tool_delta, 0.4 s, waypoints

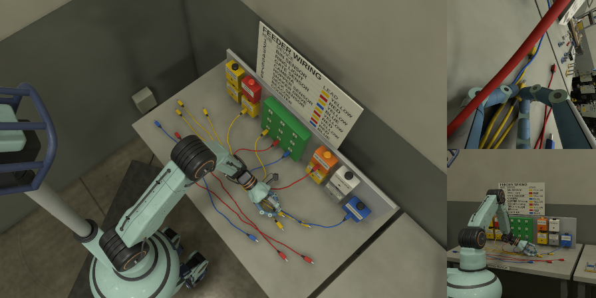R 148 1324 303, 66 50 -56, -37 -43 -82, 6, tips 0 -13 144, 5 3 140, -9 11 144. Base. Camera 1343, -5 92 40, 100 5 0

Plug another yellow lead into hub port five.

R502502499500500500498t500518491i485491489m521483484 B500500500
